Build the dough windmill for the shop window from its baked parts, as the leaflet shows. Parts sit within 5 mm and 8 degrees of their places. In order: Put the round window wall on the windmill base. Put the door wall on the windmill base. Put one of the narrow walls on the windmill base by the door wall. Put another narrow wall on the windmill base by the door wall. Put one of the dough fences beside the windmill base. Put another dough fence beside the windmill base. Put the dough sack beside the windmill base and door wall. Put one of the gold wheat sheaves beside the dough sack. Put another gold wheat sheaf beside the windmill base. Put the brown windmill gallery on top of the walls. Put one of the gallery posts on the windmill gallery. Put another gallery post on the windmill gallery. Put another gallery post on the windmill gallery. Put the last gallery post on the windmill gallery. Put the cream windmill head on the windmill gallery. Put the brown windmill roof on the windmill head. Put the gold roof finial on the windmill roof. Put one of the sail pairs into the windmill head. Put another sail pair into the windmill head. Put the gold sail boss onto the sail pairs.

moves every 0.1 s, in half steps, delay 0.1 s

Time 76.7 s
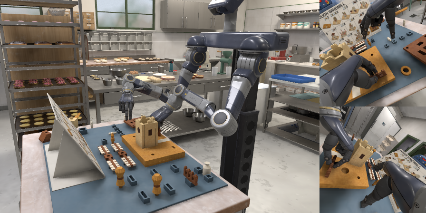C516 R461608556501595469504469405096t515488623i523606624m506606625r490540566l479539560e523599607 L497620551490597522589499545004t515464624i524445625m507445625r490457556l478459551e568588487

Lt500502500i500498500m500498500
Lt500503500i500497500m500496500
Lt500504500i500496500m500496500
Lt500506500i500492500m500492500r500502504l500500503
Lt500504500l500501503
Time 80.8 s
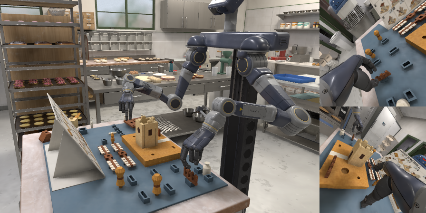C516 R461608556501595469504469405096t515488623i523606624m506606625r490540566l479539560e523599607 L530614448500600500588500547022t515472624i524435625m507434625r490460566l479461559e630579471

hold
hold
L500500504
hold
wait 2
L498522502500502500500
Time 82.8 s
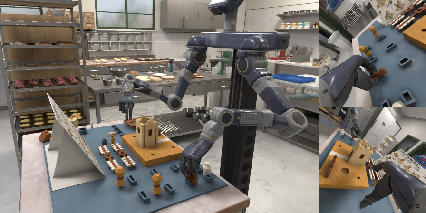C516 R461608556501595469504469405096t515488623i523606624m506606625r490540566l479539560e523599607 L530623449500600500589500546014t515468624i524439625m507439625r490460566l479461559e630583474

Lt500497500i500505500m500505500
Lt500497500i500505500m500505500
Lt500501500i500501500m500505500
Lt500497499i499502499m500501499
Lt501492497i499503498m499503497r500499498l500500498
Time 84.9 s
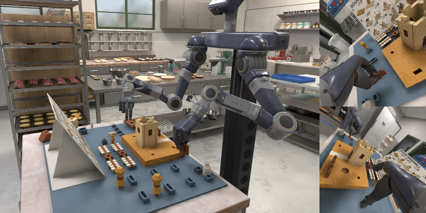C516 R461608556501595469504469405096t515488623i523606624m506606625r490540566l479539560e523599607 L523610483500600500589500546004t515464624i523445626m506445625r490459557l478459551e618586472

L484500596e432522518
L484500592e432520522
L488504582e438518522
L492514558e462514518
L496522532e488508514
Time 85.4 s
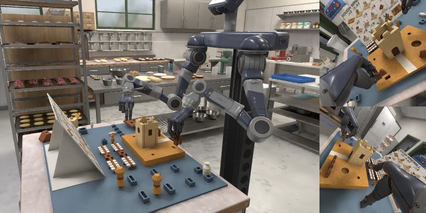C516 R461608556501595469504469405096t515488623i523606624m506606625r490540566l479539560e523600607 L519611508500600500589500546004t515464624i523445626m506445625r490457556l478458551e601592477

L500518514
hold
hold
hold
hold
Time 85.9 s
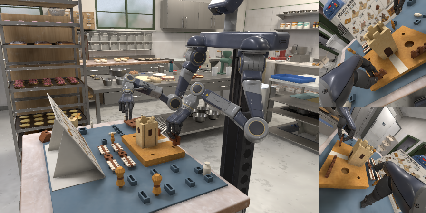C516 R461608556501595469504469405096t515488623i523606624m506606625r490540566l479539560e523599607 L518614512500600500589500546004t515464624i523445626m506445625r490457556l478458551e599593479

hold
L502498500
L502498498
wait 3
L502502500
L500502498502502498500
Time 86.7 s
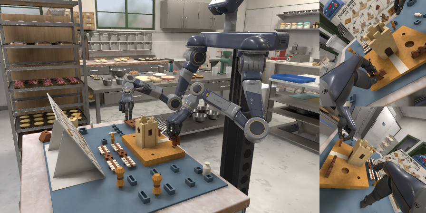C516 R461608556501595469504469405096t515488623i523606624m506606625r490540566l479539560e523599607 L518614512500600500589500546004t515464624i523445626m506445625r490457556l478458551e599593479

L498502498504504498500
L496504496504506498500
L498508496
L502512500502500500500
L504514502
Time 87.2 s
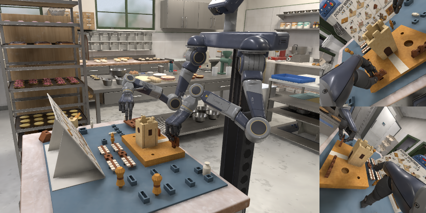C516 R461608556501595469504469405096t515488623i523606624m506606625r490540566l479539560e523599607 L517616511502600503590497543004t515464624i523445626m506445625r490457556l478458551e600593479

L502516502
L502518500i499506497m500503499
L502518500
L502510500
hold
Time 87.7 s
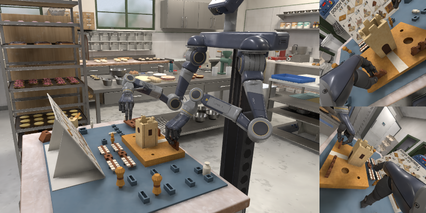C516 R461608556501595469504469405096t515488623i523606624m506606625r490540566l479539560e523599607 L517621511502600503590497543004t515464624i524445625m506445625r490457556l478458551e603594480

hold
R494498516 Lt501496499i499503499m500502499
R486498534 Lt501500500i500501500m500501500
R480500546 Lt500502500i500498500m500498500
R476500550 L502496500t500503500i500497500m500497500
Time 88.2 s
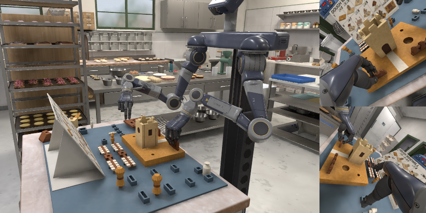C516 R459608560501595469504469405096t515488623i523606624m506606625r490540566l479539560e522599608 L517621511502600503590497543005t515465624i524444625m506445625r490457556l478458551e603594480

R480498544 L506476496498502500500t500503500i500496500m500496500
R486498534 L512454488496508500500t500507500i500492500m500490500r500501502l500501501
R494498520 L528462464494518500500t500515500i500484500m500483500r500503503l500501504e528472464
L544484442490528500500t500519500i500480500m500480500r500502506l500501503e574456452
L554498434486534500500t500514500r500501504l501501505e600444453
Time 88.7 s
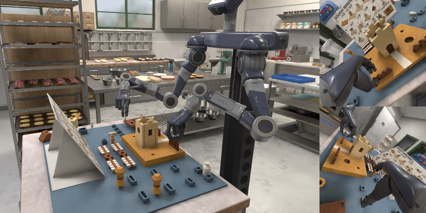C516 R454608570501595469504469405096t515488623i523606624m506606625r490540566l479539560e518597611 L521614505502600499594499534032t515477624i524431625m506430625r490459559l478460554e605590475

R504498498 L558502434486536500500i500492500m500493500r500500503l501501504e606434461
L558504434488536500500r500500502l501501504e608420469
L556502434488534500500m500499500r500500502l500500502e604410475
L556502434486534500500r500500502e592400482
L556502434486534500500r500500502l500500501
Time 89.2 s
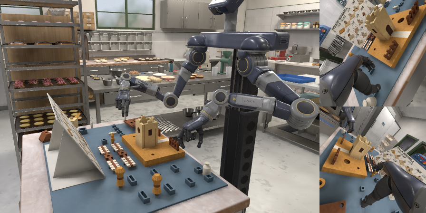C516 R455608569501595469504469405096t515488623i523606624m506606625r490540566l479539560e518597611 L536614486499599486600501501053t515488624i524419625m506419625r490460564l479461559e634571465

L554504434488534500500r500500502
L550504440488534500500
L542502450490526502500
L530500464494518502500
L516498480496510500500
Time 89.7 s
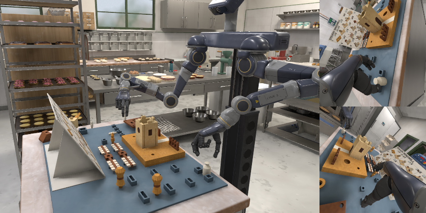C516 R455608569501595469504469405096t515488623i523606624m506606625r490540566l479539560e518597611 L549615470493597476596501473053t515488624i524419625m506419625r490460566l479461560e649540463

L504498496498504500500
hold
hold
hold
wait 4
L500518498
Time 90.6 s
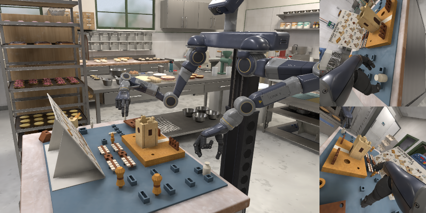C516 R455608569501595469504469405096t515488623i523606624m506606625r490540566l479539560e518597611 L550615468492597475595500470053t515488624i524419625m506419625r490460566l479461560e649534462

L496536494
L496542490
L498540490
L498534494
L500524496
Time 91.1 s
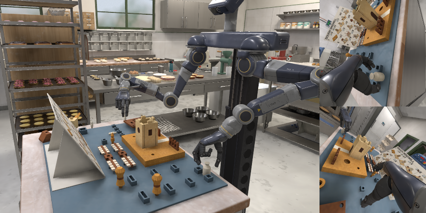C516 R455608569501595469504469405096t515488623i523606624m506606625r490540566l479539560e518597611 L549624466492597475595500470053t515488624i524419625m506419625r490460566l479461560e647540461

hold
L500502500
L500498502
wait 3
Lt500491500i500508500m500509500
Lt500488500i500512500m500512500
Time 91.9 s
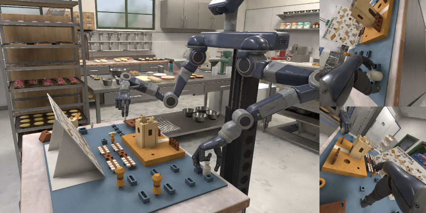C516 R455608569501595469504469405096t515488623i523606624m506606625r490540566l479539560e518597611 L549627465492597475595500470053t515488624i524419625m506419625r490460566l479461560e646542461

Lt500488500i500512500m500512500
Lt500490500i500505500m500505500
Lt500497500i500505500m500505500
Lt500501500i500501500m500501500
Lt501486496i499507498m500509497r500500499l500500499
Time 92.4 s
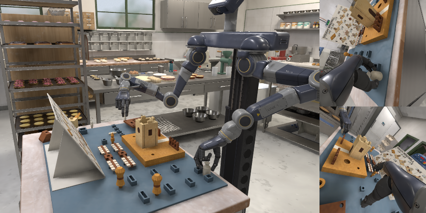C516 R455608569501595469504469405096t515488623i523606624m506606625r490540566l479539560e518597611 L549627465492597475595500470027t515474625i524432625m506431626r490460566l479461560e646542461

Lt503470489i498514495m500514493r500500497l500500497
Lt504465485i498517494m499517492l501500497
Lt503468487i498515495m499516493r500500497
L498486506i498516495m499517493r500500497l501499498
L494460510t503471489i498515496m500516494l501500498
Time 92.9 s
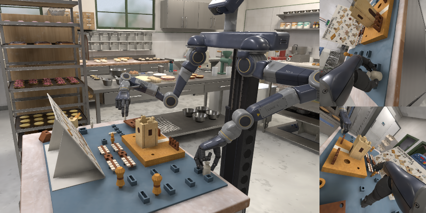C516 R455608569501595469504469405096t515488623i523606624m506606625r490540566l479539560e518597611 L549627465492597475595500470023t515472624i524435625m506433625r490460563l479461557e646542461

L482446528t503474490i498513496m500515494r500500497l500500498
L462446554t502478493i498511497m500513496l500500498
L446450570502500500500t502482494i498509497m500511496r500499497l500500498
L442452576t501485496i498507498m500509497l500499498e436544472
L442452578t501487496i499506498m500508497l500499498e418540468
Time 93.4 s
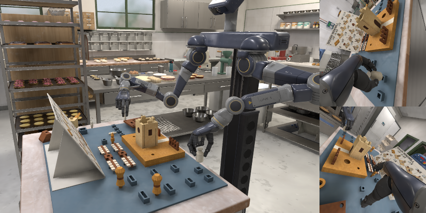C516 R455608569501595469504469405096t515488623i523606624m506606625r490540566l479539560e518597611 L541615475492597476595500470023t515472624i524435625m506433625r491460559l479460553e642547460

L442450578502500500500t501487497r499499498e404536468
L442450578t501490498i499504499m499506498l500499499e388532471
L442452578t501486497i499506499m499508498r499499499
L442452578t502484496m500508497r500498499
L442452578502500500500t501483496i499508498m500510497
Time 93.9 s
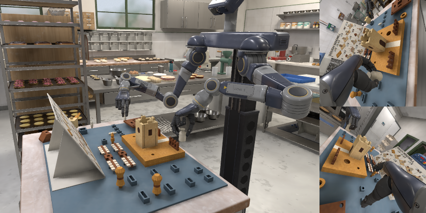C516 R454608569501595469504469405096t515488623i523606624m506606625r490540566l479539560e518597611 L524602496492597477595500470024t515473624i524434625m506433625r490458556l478459551e615556452

L442452578t501485496m500509497e360486503
L442452578502500498500t501486496i499507498e362476513
L442452578t501487496i499506498m500508497e368474527
L444452578t501488497i499505499e380472535
L444452578502502502500e392470545
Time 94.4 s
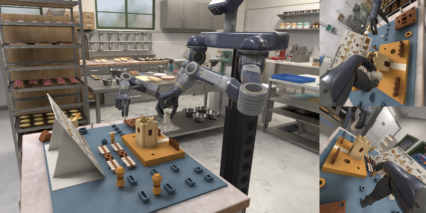C516 R454608569501595469504469405096t515488623i523606624m506606625r490540566l479539560e518597611 L508589517494598479596500471024t515474624i524435625m506433626r490457556l478459551e577553455

L442452576t501486496i499506498e400470555
L442462576502500500500i499506498e408470562
L442480578e418478568
L450516568t501485496m499509497e442500558
L468562544t501481495i499508498m499510496e474530538
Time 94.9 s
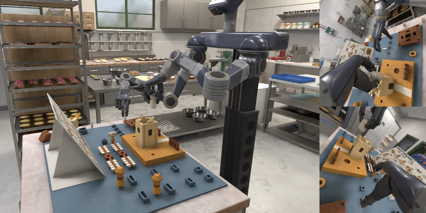C516 R454608569501595469504469405096t515488623i523606624m506606625r490540566l479539560e518597611 L491579539494598480595499470024t515474624i524435625m506433626r490457556l478459551e550545470

L486594520502500502500t502479494i499509498m500512496e500546516
L498606504t502477493i498510497m500513495
L504606496i498510497
L506600496t501479494i498509497m499512495
L504586500t501480495m500511496e516538504
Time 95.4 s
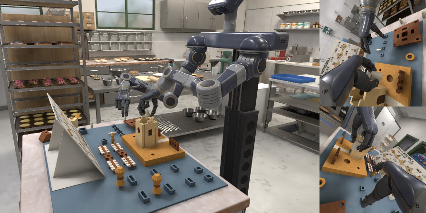C516 R454608569501595469504469405096t515488623i523606624m506606625r490540566l479539560e518597611 L486602545494598481596500470023t515473624i524435625m506434626r490457556l478459551e549556476

L502566500t501481495i499508498
L502542500t501482495i499507498m500510496
L504518500t501486496i499505499m499508497
Lt500490498i499503500m499506498
Lt500491498i500503499m500506498
